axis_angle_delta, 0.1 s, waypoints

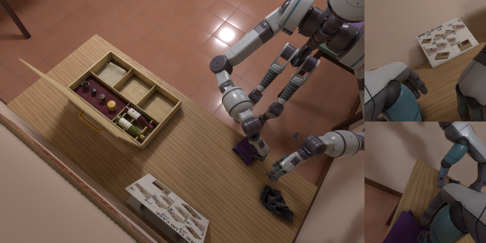R 697 76 862, 0 1 -100, 23 97 1, 15, tips 21 41 153, 30 76 154, 6 75 154. L 760 190 929, 28 -21 -93, -94 10 -31, 70, tips 21 -13 153, 30 -103 155, 5 -103 155. Base. Camera 1336 -141 2197, -37 -17 -91, -58 81 8

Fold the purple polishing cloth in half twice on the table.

right position: 0.0 -0.5 0.7; rotation: -0.53 0.66 0.53 0.2; gripper: 1.7; thumb: 0.0 0.1 0.0; index: 0.0 -0.1 0.0; middle: 0.0 -0.1 0.1
left position: 0.0 0.1 0.0; rotation: 0.35 0.42 0.83 0.1; gripper: 7.0; thumb: 0.0 0.0 0.0; index: 0.0 0.0 0.0; middle: 0.0 0.0 0.0
base: 0.0 0.0 0.0
